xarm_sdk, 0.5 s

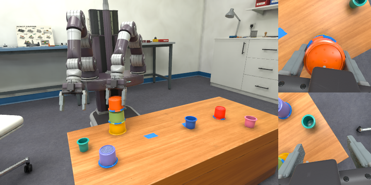R 443 -338 170, 47 -18 -87, -37 -93 0, 94. L 468 -131 168, 27 -21 -94, -62 -79 0, 74. Base. Camera 1261 -360 486, -86 40 -31, 42 90 -2
right.set_servo_cartesian([443.3, -337.8, 170.0, -179.8, -30.0, -21.8])
right.set_gripper_position(850)
left.set_servo_cartesian([467.9, -131.1, 168.3, -180.0, -19.9, -38.0])
left.set_gripper_position(665)
base.move(0.0, 0.0, 0.0)

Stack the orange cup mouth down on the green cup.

right.set_servo_cartesian([443.3, -337.8, 170.0, -179.9, -30.1, -21.7])
left.set_servo_cartesian([468.2, -131.7, 163.2, -180.0, -19.9, -38.1])
left.set_gripper_position(597)
base.move(0.1, 0.0, 0.0)
